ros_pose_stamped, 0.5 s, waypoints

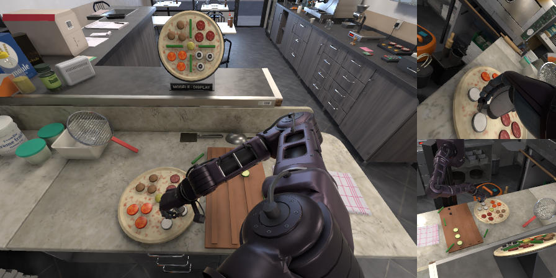R 344 -166 65, 0 0 -100, 76 65 0, 11, tips 13 26 104, 20 50 105, 5 50 105, -9 36 47, -18 36 43. Base. Head -48 44. Camera 105 -64 630, 47 -53 -70, -75 -67 0
pose: {position: {x: 0.3437, y: -0.1663, z: 0.0651}, orientation: {x: -0.416, y: -0.910, z: 0.000, w: 0.001}}
gripper: {position: 0.0113}
thumb: {thumb_x: 0.0133, thumb_y: 0.0261, thumb_z: 0.1038}
index: {index_x: 0.0202, index_y: 0.0495, index_z: 0.1054}
middle: {middle_x: 0.0052, middle_y: 0.0505, middle_z: 0.1053}
ring: {ring_x: -0.0087, ring_y: 0.0356, ring_z: 0.0469}
little: {little_x: -0.0184, little_y: 0.0355, little_z: 0.0425}
base: {forward: 0.0000, left: 0.0000, turn_left: 0.000}
head: {pan: -0.843, tilt: 0.775}

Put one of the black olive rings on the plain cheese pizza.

pose: {position: {x: 0.3591, y: -0.1410, z: 0.0352}, orientation: {x: -0.416, y: -0.909, z: -0.001, w: 0.000}}
gripper: {position: 0.0000}
thumb: {thumb_x: 0.0133, thumb_y: 0.0361, thumb_z: 0.1008}
index: {index_x: 0.0190, index_y: 0.0435, index_z: 0.1034}
middle: {middle_x: 0.0050, middle_y: 0.0452, middle_z: 0.1032}
ring: {ring_x: -0.0089, ring_y: 0.0358, ring_z: 0.0467}
little: {little_x: -0.0181, little_y: 0.0355, little_z: 0.0424}
